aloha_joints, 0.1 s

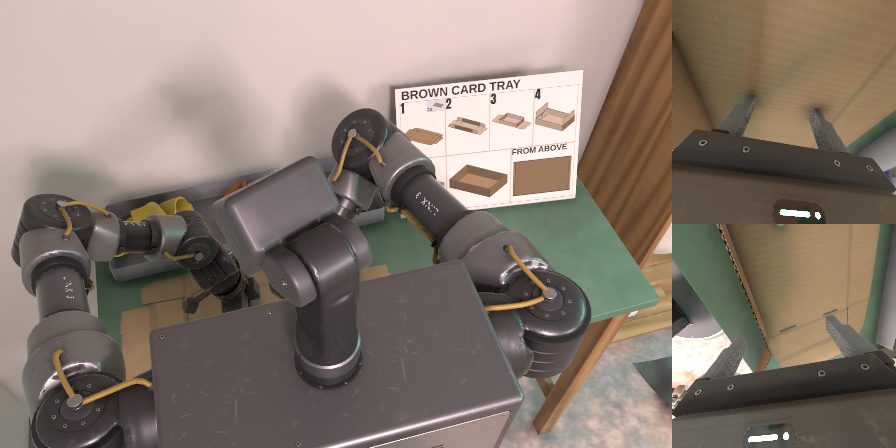R joints 87 -11 -127 122 -74 -34 -41, 358 -51 83, 32 -2 -95, 95 -6 32, 110. L joints 80 16 -123 94 -41 -7 70, 460 76 17, -2 -26 -97, 100 -8 0, 76. Torso joints 875. Base. Camera -244 54 1203, 59 -14 -79, -25 -97 -2
[1.389, 0.274, -2.139, 1.636, -0.709, -0.127, 1.227, 0.69, 1.518, -0.196, -2.219, 2.122, -1.293, -0.591, -0.720, 1.00, 0.875, 0.000, 0.000, 0.000]

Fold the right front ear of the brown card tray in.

[1.375, 0.270, -2.145, 1.615, -0.699, -0.126, 1.213, 0.69, 1.528, -0.165, -2.183, 2.175, -1.273, -0.538, -0.728, 0.69, 0.874, 0.000, 0.000, 0.000]
